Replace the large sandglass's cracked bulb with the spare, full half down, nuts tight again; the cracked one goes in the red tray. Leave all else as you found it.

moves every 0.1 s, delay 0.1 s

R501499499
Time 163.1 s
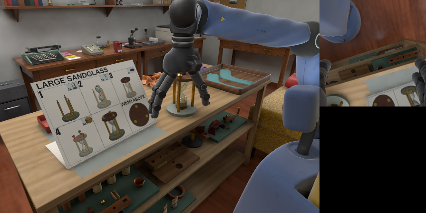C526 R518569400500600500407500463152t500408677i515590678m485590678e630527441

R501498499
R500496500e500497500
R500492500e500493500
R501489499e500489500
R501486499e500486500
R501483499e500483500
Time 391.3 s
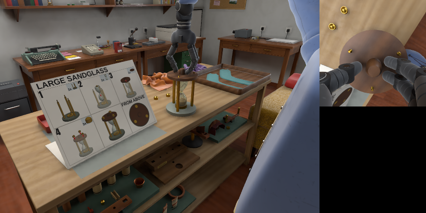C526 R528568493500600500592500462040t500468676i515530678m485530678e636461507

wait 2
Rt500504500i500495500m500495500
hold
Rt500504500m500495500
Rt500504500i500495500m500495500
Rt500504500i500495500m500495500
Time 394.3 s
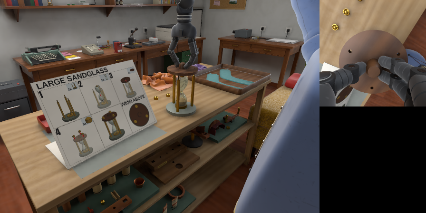C526 R528561493500600500593500462021t500477676i515520678m485522678e637459505

R499492498t500516494i500489496m500486495
R500493498t500518493i500487496m500484495
R500494498i500487495
hold
hold
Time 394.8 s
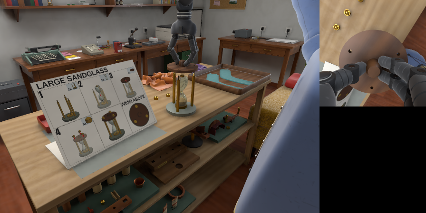C526 R528558493500600500592500462021t500477676i515519678m485521678e637458504

hold
R503496501e504499499
R507494505
R510493508
R513494511
R516495515
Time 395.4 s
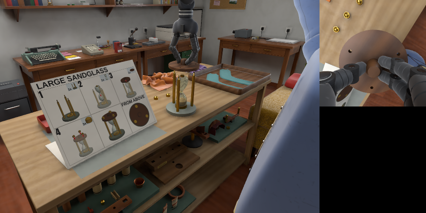C526 R530557496500600500593500462020t500477676i515519677m485521678e640457503

R520497518e520504503
R524498522
R527499526
R528501527e526510505
R528502527
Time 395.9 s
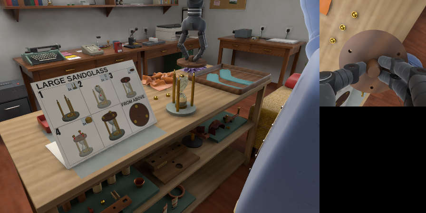C526 R542556507499600499593500462020t500477676i515519677m485521678e652460505

R528503526
R528504526e523511504
R527505527
R526508526
R523516523
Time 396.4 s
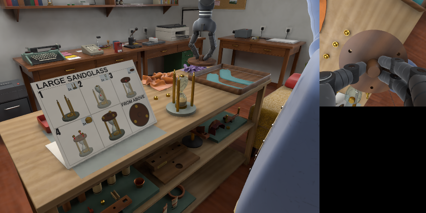C526 R557559522499600499593500462020t500477676i515519677m485521678e666466507

R519524520e515517509
R515531516
R512534512
R509536509
R507537507e506520512
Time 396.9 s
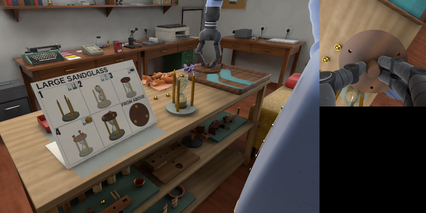C526 R567573533500600499593500462020t500477676i515519677m485521678e673476513

R505537505
R505538503
R503538502e502521512
R503537501
R503532500
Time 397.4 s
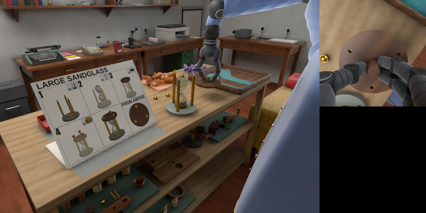C526 R569595537500600499593500462020t500477676i515519677m485521678e674486519

R503526500e503522512
R501519499e503522511
R500513498
R500506498e503513505
hold
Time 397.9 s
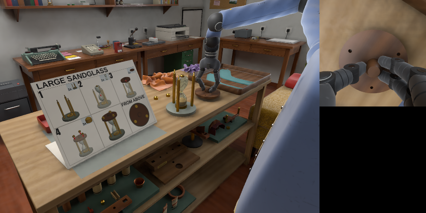C526 R570609537500600499592500462020t500477676i515519677m485521678e674495524

hold
hold
R500498499
R500500499
R500502499
R500502498
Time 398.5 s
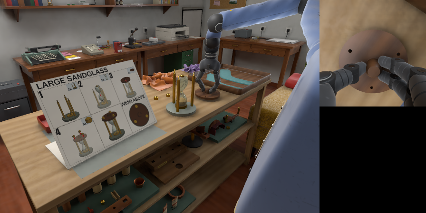C526 R570610537500600500592500462020t500477676i515519677m485521678e675497525

R500502498
R500503498
R500503498
R500501498
hold
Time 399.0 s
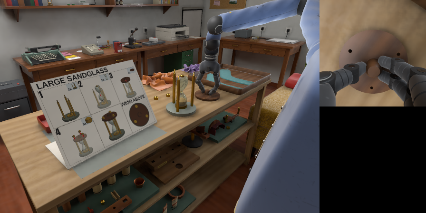C526 R570612537500600500592500462020t500477676i515519677m485521678e674498525

hold
R500499499t500509497i500494498m500492497
Rt500499500i500499500m500499500
Rt500499500i500502500m500501500
Rt500498500i500503500m500503500
Rt500497500i500504500m500504500
Rt500492500i500509500m500509500
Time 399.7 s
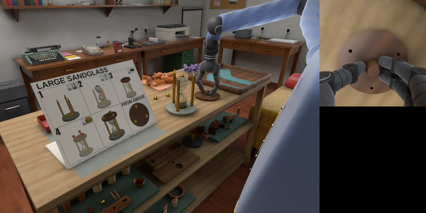C526 R570612537500600500592500462025t500475676i515521678m485523679e674498525

Rt500484500i500518500m500517499
Rt500479500i500522500m500521499
Rt500485500
Rm500508500
hold
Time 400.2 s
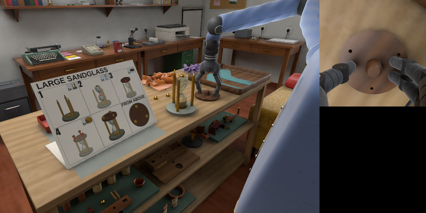C526 R570613537500600500592500462067t500454676i515543678m485544678e674498525

hold
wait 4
R500495499
R500489499
R500481499
R500474498e503491495
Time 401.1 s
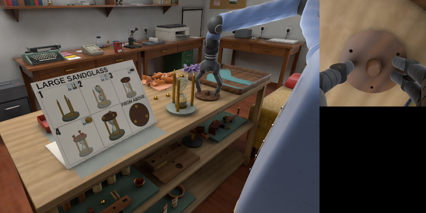C526 R570611537500600500592500462071t500452676i515546678m485546678e675497525

R499469496500502502500
R497466492499506506500
R496469490497510509500
R496475488496512510500e530513495
R495482487496513511500
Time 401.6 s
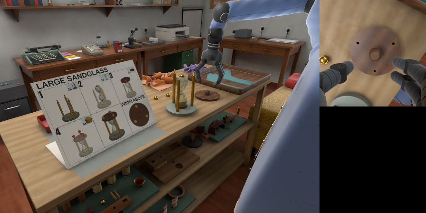C526 R569596534492600498589507454072t500452676i515546678m485546678e683496522

R493485486495513511500
R494487485494512511500
R494488485494512512500e531538500
R495488484494512512500
R496490482493511512500
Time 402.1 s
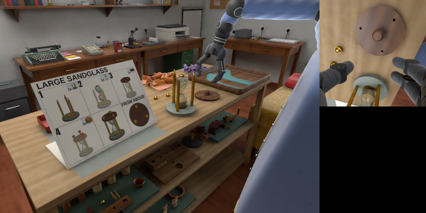C526 R566588527471596494573518434072t500452676i515546678m485546678e698508520

R496489479492510512500e530540495
R497490478491511512500
R499491478491511512500e530545492
R499491477491510512500
R499492476490509512500
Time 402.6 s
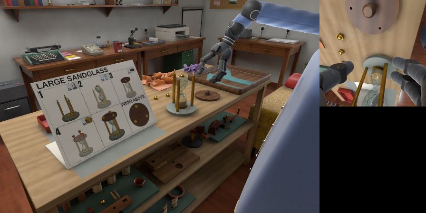C526 R563583517450586490553521418072t500452676i515546678m485546678e713527517

R498493476490509512500
R496495477490509512500
R492496478489508512500
R487497480489507512500
R482498483489507512500
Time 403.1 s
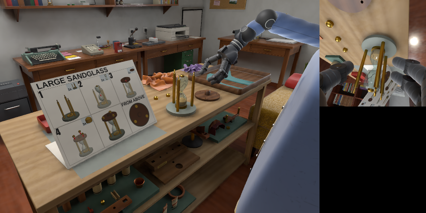C526 R561580505431571486533514407072t500452676i515546678m485546678e725545511

R477500486490506512500
R473503487492504510500
R473505488493502508500
R475505490495502506500
R481504493497501505500
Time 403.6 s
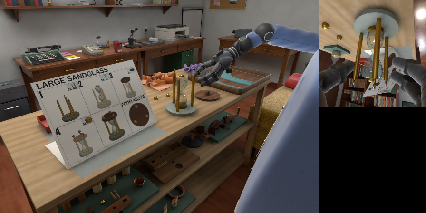C526 R548580498418555483522503403072t500452676i515546678m485546678e726549511

R487503495498501504500
R493502496
hold
R499499498
R499499499
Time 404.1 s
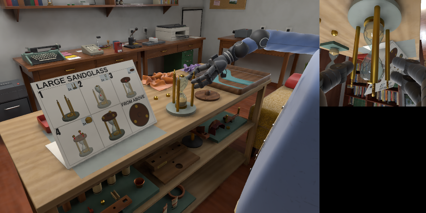C526 R542582495415550482521500402072t500452676i515546678m485546678e723547513

hold
hold
R499499498
R497499498
R494499498
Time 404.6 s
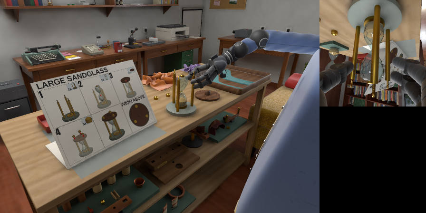C526 R541582495415550482521500402072t500452676i515546678m485546678e723547514

R491499498
R489499497
R488499496
R488498495
R488498495
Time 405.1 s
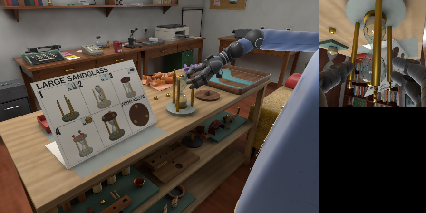C526 R536582494415550482521500402072t500452676i515546678m485546678e718542517

R489498496
R490498497
R493498497
R496498498
R498499498
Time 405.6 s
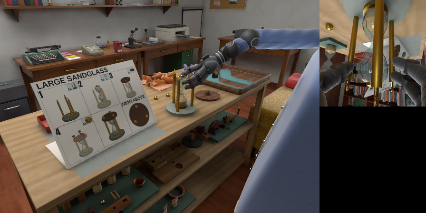C526 R531582493415550482521500402072t500452676i515546678m485546678e712538520

hold
hold
R500498499
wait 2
Rt500505500i500495500m500495500
hold
Rt500505500m500495500
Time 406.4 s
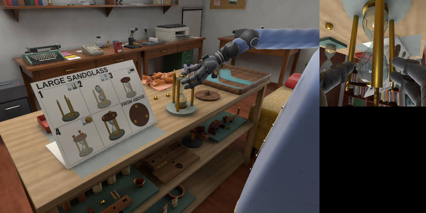C526 R531582493415550482521500402067t500454676i515544678m485544678e712537520

Rt500505500i500495500m500495500
Rt500505500i500495500m500495500
Rt500505500m500495500
Rt500505500i500495500m500495500
Rt500505500i500495500m500495500
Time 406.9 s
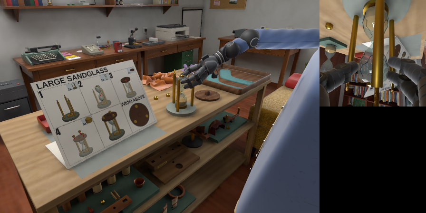C526 R531582493415550482521500402054t500461677i515538678m485538678e712537520

Rt500499500m500501500
Rt500503499i500499499m500498499
Rt500509498i500495499m500494499
Rt500515496i500492498m500490498
Rt500515496i500490498m500489498
hold
Rm500488498
